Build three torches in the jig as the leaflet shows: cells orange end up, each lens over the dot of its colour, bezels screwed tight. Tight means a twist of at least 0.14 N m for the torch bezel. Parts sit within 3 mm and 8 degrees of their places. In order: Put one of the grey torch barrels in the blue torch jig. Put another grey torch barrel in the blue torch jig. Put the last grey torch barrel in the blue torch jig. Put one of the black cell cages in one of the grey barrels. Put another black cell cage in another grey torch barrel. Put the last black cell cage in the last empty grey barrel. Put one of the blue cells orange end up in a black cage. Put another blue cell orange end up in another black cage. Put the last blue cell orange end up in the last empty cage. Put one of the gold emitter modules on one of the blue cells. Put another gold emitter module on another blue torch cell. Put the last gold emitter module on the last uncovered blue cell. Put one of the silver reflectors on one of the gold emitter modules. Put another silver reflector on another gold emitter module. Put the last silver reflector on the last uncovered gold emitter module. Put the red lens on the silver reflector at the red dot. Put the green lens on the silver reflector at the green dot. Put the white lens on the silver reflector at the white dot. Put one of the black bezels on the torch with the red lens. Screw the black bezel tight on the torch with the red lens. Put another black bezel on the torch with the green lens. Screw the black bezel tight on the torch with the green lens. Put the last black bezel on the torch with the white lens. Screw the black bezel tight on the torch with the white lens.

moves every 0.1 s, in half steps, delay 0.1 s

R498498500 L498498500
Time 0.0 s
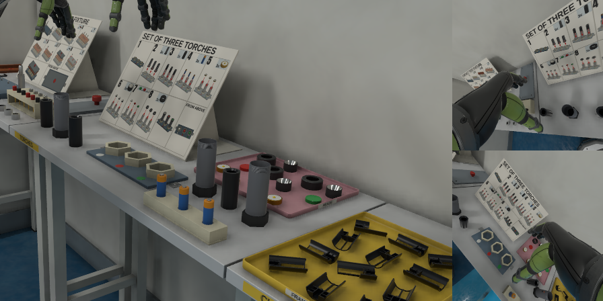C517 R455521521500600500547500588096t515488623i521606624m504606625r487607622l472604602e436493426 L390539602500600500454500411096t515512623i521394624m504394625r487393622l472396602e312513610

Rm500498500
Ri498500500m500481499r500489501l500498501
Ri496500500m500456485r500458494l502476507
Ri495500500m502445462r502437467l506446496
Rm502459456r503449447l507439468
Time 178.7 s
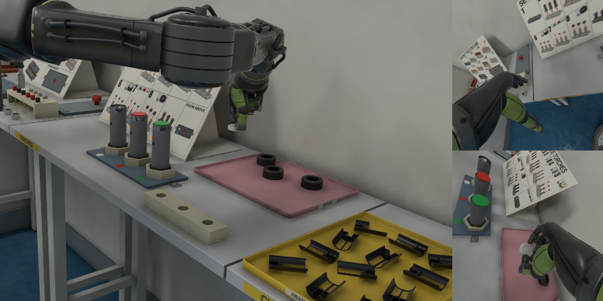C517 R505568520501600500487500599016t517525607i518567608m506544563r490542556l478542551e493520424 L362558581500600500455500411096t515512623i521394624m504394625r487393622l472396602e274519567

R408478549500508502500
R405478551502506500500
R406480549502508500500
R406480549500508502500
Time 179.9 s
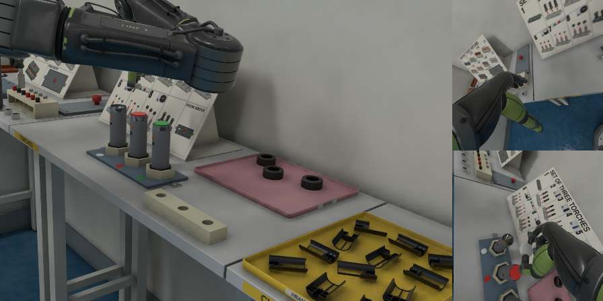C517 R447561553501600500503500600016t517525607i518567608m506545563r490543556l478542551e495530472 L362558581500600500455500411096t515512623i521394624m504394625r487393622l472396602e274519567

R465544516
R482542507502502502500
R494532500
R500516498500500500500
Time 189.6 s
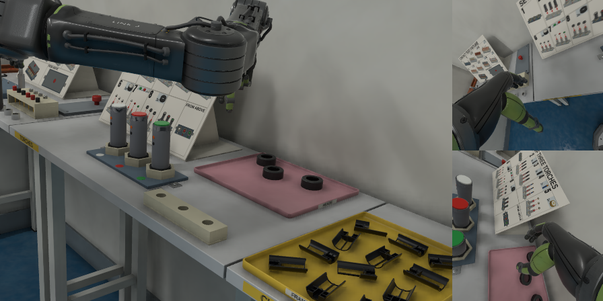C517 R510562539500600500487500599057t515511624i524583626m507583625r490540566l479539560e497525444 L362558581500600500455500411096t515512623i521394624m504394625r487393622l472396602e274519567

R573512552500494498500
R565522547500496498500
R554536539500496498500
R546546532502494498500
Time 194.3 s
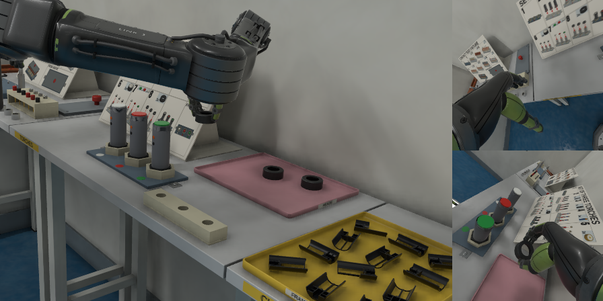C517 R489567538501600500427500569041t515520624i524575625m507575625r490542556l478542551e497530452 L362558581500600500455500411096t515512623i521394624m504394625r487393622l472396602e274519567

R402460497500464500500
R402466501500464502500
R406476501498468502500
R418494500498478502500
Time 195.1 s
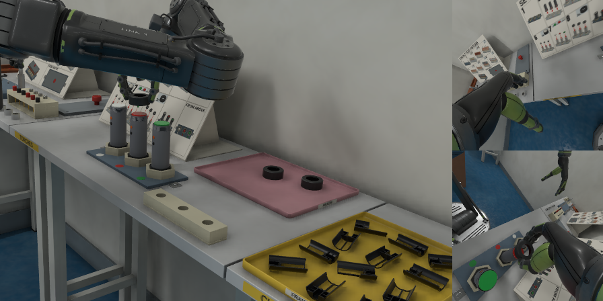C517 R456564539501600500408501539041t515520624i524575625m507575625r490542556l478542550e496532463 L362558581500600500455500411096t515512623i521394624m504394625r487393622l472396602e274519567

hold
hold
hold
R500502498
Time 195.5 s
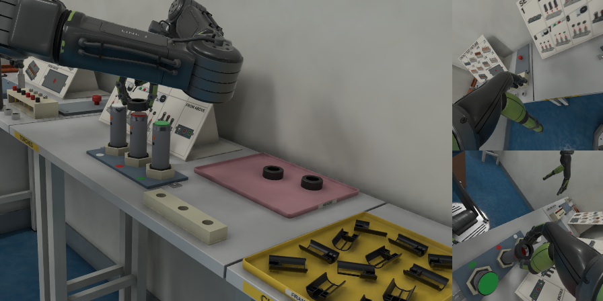C517 R456564539501600500408501539041t515520624i524575625m507575625r490542556l478542550e496532462 L362558581500600500455500411096t515512623i521394624m504394625r487393622l472396602e274519567

R502508498500500502500
R504510498
R504508498
R502504500
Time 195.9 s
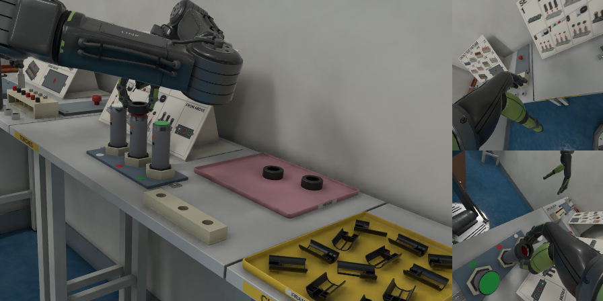C517 R457566539500600500408500539041t515520624i524575625m507575625r490542556l478542550e496533462 L362558581500600500455500411096t515512623i521394624m504394625r487393622l472396602e274519567

R498504500
R498504500
R498504500
R498508498
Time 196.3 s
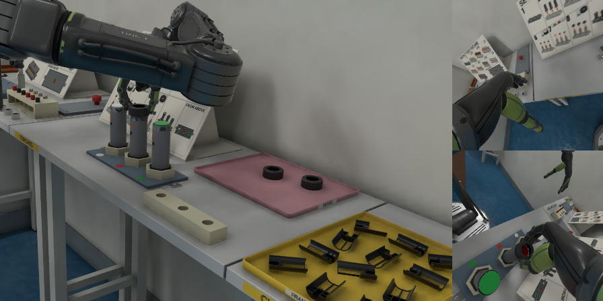C517 R457568539500600500408500539041t515520624i524575625m507575625r490542556l478542550e496534462 L362558581500600500455500411096t515512623i521394624m504394625r487393622l472396602e274519567

R498510498
R500506498t503517496i498491498r500501500
R500502498
hold
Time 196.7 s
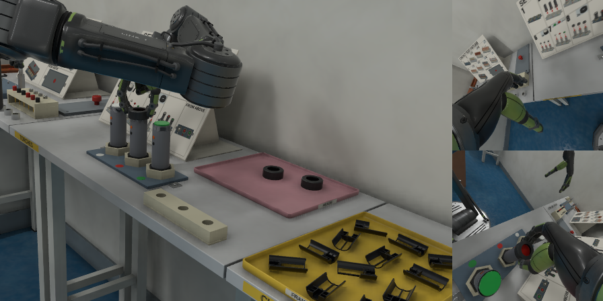C517 R457570539500600500408500539041t516520624i523576625m507575625r490543556l478542550e496534462 L362558581500600500455500411096t515512623i521394624m504394625r487393622l472396602e274519567

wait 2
R500498498t500517497
R500500498502506500500
R498504498500534500500
R498504498500564498500
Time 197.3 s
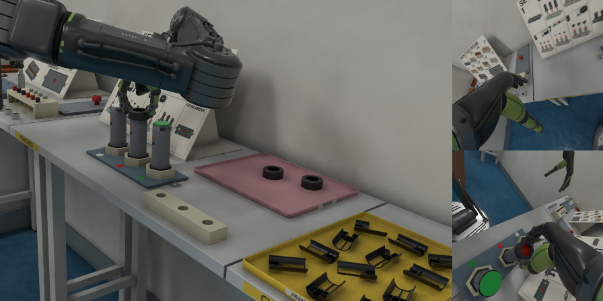C517 R457570539500600500410500544041t515520624i523575625m506575625r490543556l478542550e496534459 L362558581500600500455500411096t515512623i521394624m504394625r487393622l472396602e274519567

R500504496500582498500
R500504496500588500500
R500504498500586502500
R500504498500582502500
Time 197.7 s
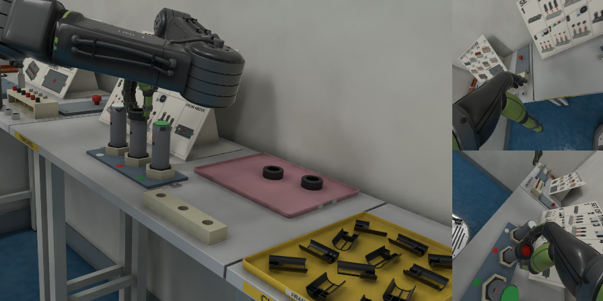C517 R457570539501600500451500587041t515520624i523575625m507575625r490543556l478542550e497531449 L362558581500600500455500411096t515512623i521394624m504394625r487393622l472396602e274519567

R500502498500556500500
R500502498500524500500
hold
hold
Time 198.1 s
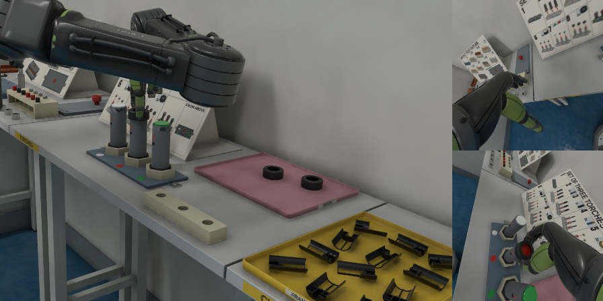C517 R457570539500600500483500598041t515520624i523575625m507575625r490543556l478542550e497531449 L362558581500600500455500411096t515512623i521394624m504394625r487393622l472396602e274519567

R500502498500532500500
R500504498500568500500
R500504498498588500500
R500504498498600500500
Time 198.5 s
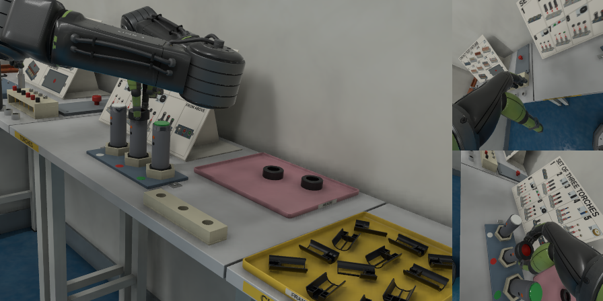C517 R457570539500600500516500599041t515520624i523575625m507575625r490543556l478542550e496534454 L362558581500600500455500411096t515512623i521394624m504394625r487393622l472396602e274519567

R500504500498606500500
R500504498498602498500e474520612
R500504498498588498500e477492597
R498504498498572498500e488442579
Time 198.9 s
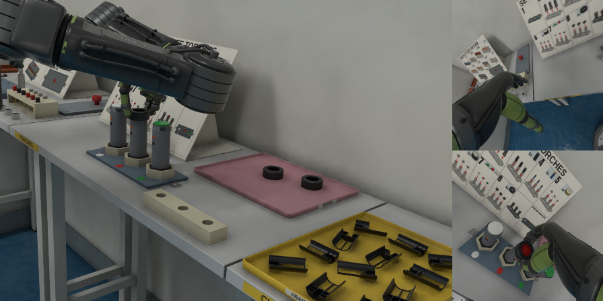C517 R457570539500600501579500561041t514520624i523575625m507575625r490543556l478542550e492537475 L362558581500600500455500411096t515512623i521394624m504394625r487393622l472396602e274519567

R500504496498566500500e491406567
R502506496498578500500e482390571
R502506496496594500500e464396576
R502504496496604498500e459418568
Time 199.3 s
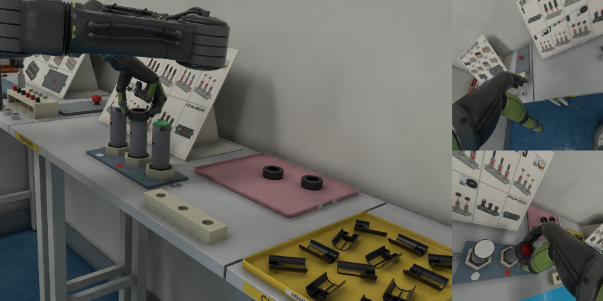C517 R457570539500600501600500509041t514519624i523575625m506575624r490543556l478542550e488515491 L362558581500600500455500411096t515512623i521394624m504394625r487393622l472396602e274519567

R502504496498604500500e459438554
R502504496498580500500e470458536
R498504494498544500500e477462521
R496506494498522500500e461414520
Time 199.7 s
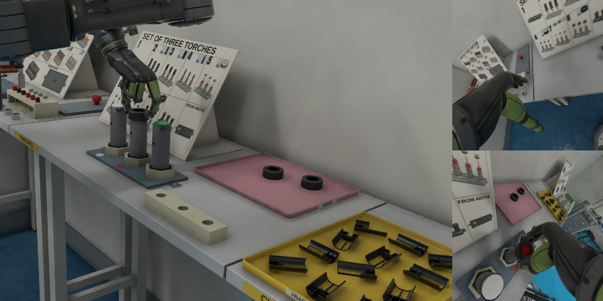C517 R456570539500600501583500445041t514519624i523575625m507575625r490543556l478542550e482504499 L362558581500600500455500411096t515512623i521394624m504394625r487393622l472396602e274519567

R500506494498520500500e441382519
R504502496500522500500e437398517
R504502496500522500500e447434515
R504502496500520500500e455456514
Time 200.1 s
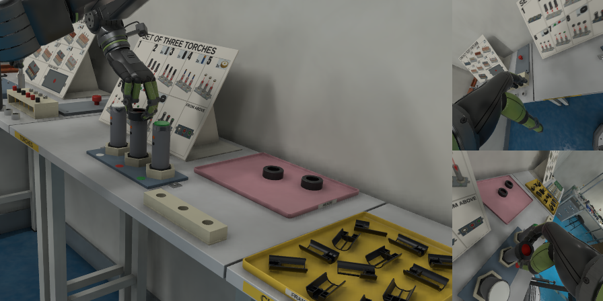C517 R456570539501600501576500435040t515519624i523575625m507575625r490543556l478542550e470483502 L362558581500600500455500411096t515512623i521394624m504394625r487393622l472396602e274519567

R504502496498520500500t502517496i500492499m500494499e459466512
R504502496498516500500t501508499i500496500m500497500e470478510
Rt501500500i500501500m500501500
R502500496500480500500t500498500i499503500m500502500
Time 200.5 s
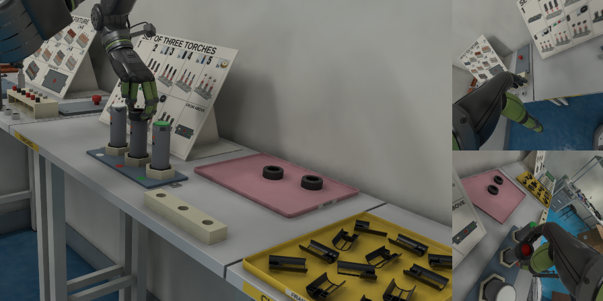C517 R457570539501600500567500426041t514519624i524575625m507575625r490543556l478542550e464477504 L362558581500600500455500411096t515512623i521394624m504394625r487393622l472396602e274519567

R502502496500446500500t501496500i499505500m500504500e531516484
R500500496500420500500t500494500i500507500m500507500r500499502l500499502e555532471
R502498496500406502500t500494500i500504500r500499504l500499503e560534461
R500498498500398500500t500496500m500503500r500497505l501498506e566538451
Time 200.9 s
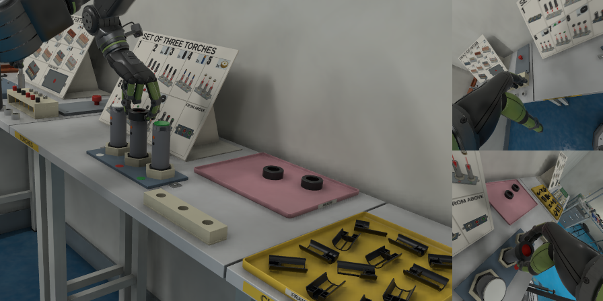C517 R457571539500600500593500463053t515513624i523581625m507581625r490542557l478541551e473482498 L362558581500600500454500411096t515512623i521394624m504394625r487393622l472396602e274519567

R500498498502396500500t500499500r500499506l500499503e563534441
R500498498502396500500i501500500e564536425
R500498498500396500500r500501503l500500502
R500500498500396500500r500500502e561548397
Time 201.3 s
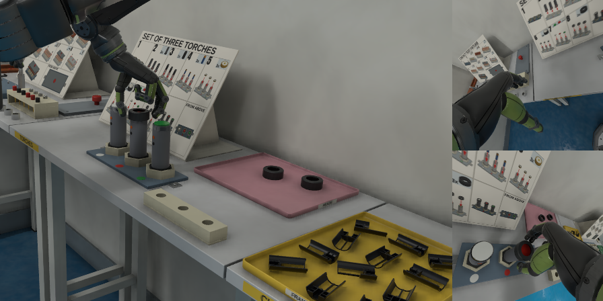C517 R457570539500600500592500540056t515511624i524582625m507582625r490541563l478540555e487490482 L362558581500600500455500411096t515512623i521394624m504394625r487393622l472396602e274519567

R500498498502396500500r500500502
R502498496502398502500l500500502
R502496498502404502500r500499501e521522401
R502498500502414500500
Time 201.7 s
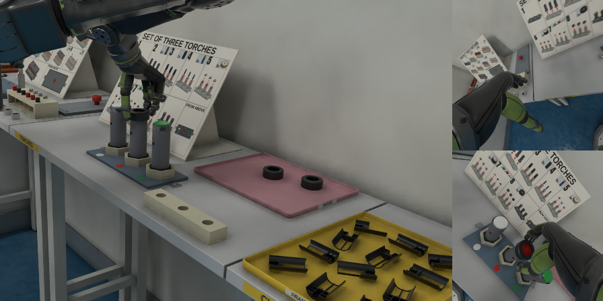C517 R457570539500600499529500596056t515511624i524582625m507582625r490541566l478540558e495498459 L362558581500600500455501411096t515512623i521394624m504394625r487393622l472396602e274519567

R500498500502426500500l501499501
R500498500500436502500
R502498500500440502500
R502496502500442500500e504516494
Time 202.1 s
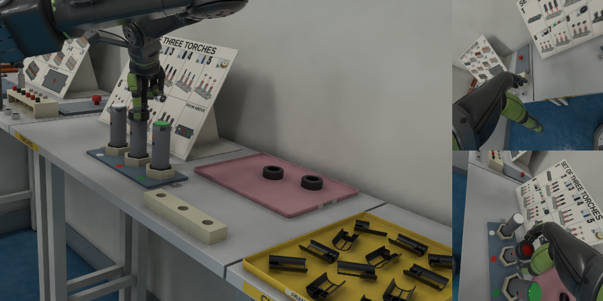C517 R457571539501600499482501598056t515511624i524582625m507582625r490540566l479539559e496499451 L362558581500600500455500411096t515512623i521394624m504394625r487393622l472396602e274519567

R502498500500442500500e508540500
R500498498502440500500e508544504
R500498498502436500500e507546516
R498498500500426500500e506546532
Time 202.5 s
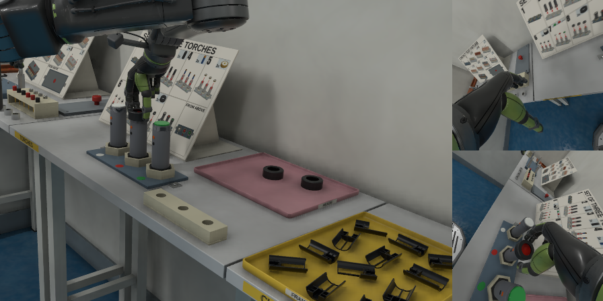C517 R457570539501600500441501581056t515511624i524582625m507582625r490540566l479539559e497508453 L362558581500600500455500411096t515512623i521394624m504394625r487393622l472396602e274519567

R498500500500416500500
R498498498500406500500
R498498498500398500500t500505500i500495500m500496500
R498498500500404500500t500502500i500499500m500499500
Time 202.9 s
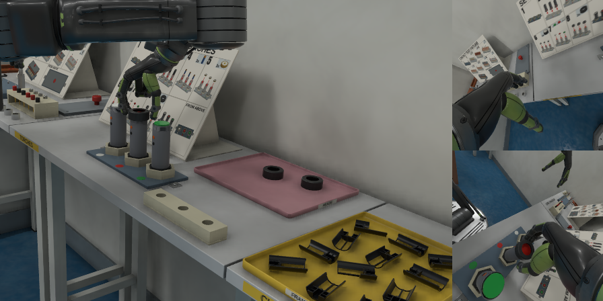C517 R457570539500600500402500517054t515512624i524581625m507581625r490540566l479539559e497513467 L362558581500600500455500411096t515512623i521394624m504394625r487393622l472396602e274519567

R498498500500420500500t501507500i499497500m500497500r500501499l500500499e482500573
R498500498500450500500t500504500i500495500m500495500r500501500l500500501
R500502498500486498500t500504500i500495500m500495500l500500501
R500500496500528498500t500504500i500495500m500496500r500500501l500500501
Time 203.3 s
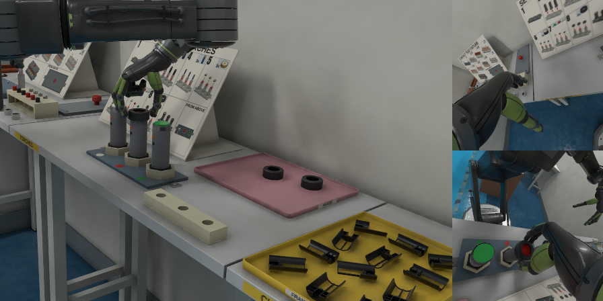C517 R457571539500600500402500479044t515517624i524576625m507576625r490541566l479539560e494514476 L362558581500600500455500411096t515512623i521394624m504394625r487393622l472396602e274519567

R502500496500562500500t500499500i500501500m500496500
R502500496500586500500t501503500i500499500m500499500l500500499e516492427
R502498498500598500500t502510498i499496499m500496499r500500498l500500498
R500496498502596500500t502518497i499492499m499494498r500500497l501500497
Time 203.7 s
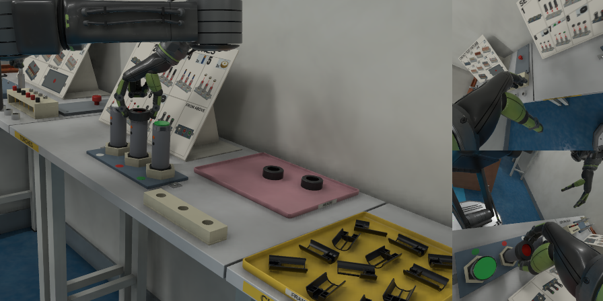C517 R457571539501600499407501537043t514518624i524575625m507576625r490540566l479539559e497512462 L362558581500600500455500411096t515512623i521394624m504394625r487393622l472396602e274519567

R500498498502590500500t502517497i499492499m499492498e503484438
R500498498502584500500t502517497i499491499m499490498r500500497l501501497
R498498498502574500500r499500497
R498498498500568500500l500500498
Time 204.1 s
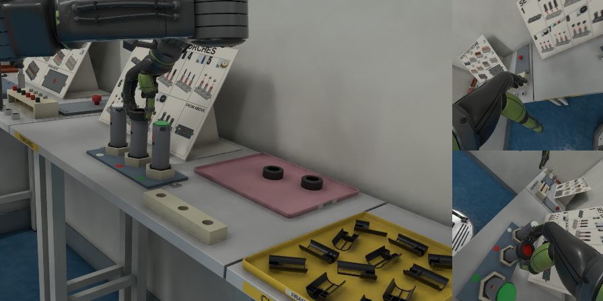C517 R457571539501600500442501581041t515520624i524575625m506575625r491540563l479540556e498509451 L362558581500600500455500411096t515512623i521394624m504394625r487393622l472396602e274519567

R498498498500568502500r500500497l500500498
R498498498500570502500
R498498498500572500500r500501497l500501498
R498498498500576498500
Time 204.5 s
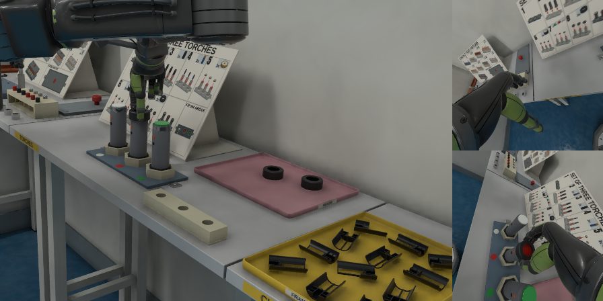C517 R457571539500600500497500600040t515519624i524574625m506575625r490540559l479540553e498509451 L362558581500600500455500411096t515512623i521394624m504394625r487393622l472396602e274519567

R500498500500584500500
R500500500500592500500t501516497r500501498l500501498
R498500500500598500500
R500500500500604500500e474484614
